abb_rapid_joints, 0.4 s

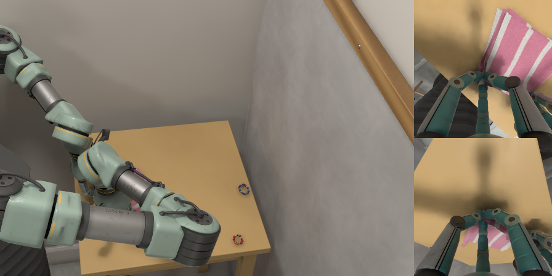R joints 63 53 -89 137 -164 111 159, 358 -237 23, 19 -7 -98, 36 93 0, 3, tips 0 -6 148, 10 6 147, -10 6 147. L joints 82 -4 -107 99 -140 90 31, 402 -123 22, 20 -7 -98, 60 -78 18, 3, tips 0 9 146, 8 -4 147, -9 -5 146. Torso joints 305. Camera -313 -823 1204, 62 34 -71, 54 -84 7
T_ROB_R: MoveAbsJ [62.6,53.3,-88.6,137.5,-164.0,111.3,159.5], vmax, fine, tool0;
T_ROB_R: g_MoveTo 3.0;
T_ROB_R: Set_thumb [0.0,-5.7,147.8];
T_ROB_R: Set_index [9.9,6.2,146.9];
T_ROB_R: Set_middle [-9.6,5.7,146.9];
T_ROB_L: MoveAbsJ [81.7,-4.2,-106.5,99.3,-140.2,89.7,31.0], vmax, fine, tool0;
T_ROB_L: g_MoveTo 2.7;
T_ROB_L: Set_thumb [0.0,9.5,146.3];
T_ROB_L: Set_index [7.5,-3.9,147.3];
T_ROB_L: Set_middle [-8.7,-4.9,145.6];
Set_torso [304.5];

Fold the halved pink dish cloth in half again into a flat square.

T_ROB_R: g_MoveTo 44.4;
T_ROB_R: Set_thumb [0.0,-30.4,146.4];
T_ROB_R: Set_index [26.2,15.4,146.7];
T_ROB_R: Set_middle [-26.5,14.8,146.6];
T_ROB_L: MoveAbsJ [81.7,-4.2,-106.6,99.2,-140.2,89.7,31.0], vmax, fine, tool0;
T_ROB_L: g_MoveTo 44.0;
T_ROB_L: Set_thumb [0.0,30.5,146.4];
T_ROB_L: Set_index [26.0,-14.9,146.4];
T_ROB_L: Set_middle [-26.0,-14.9,146.7];
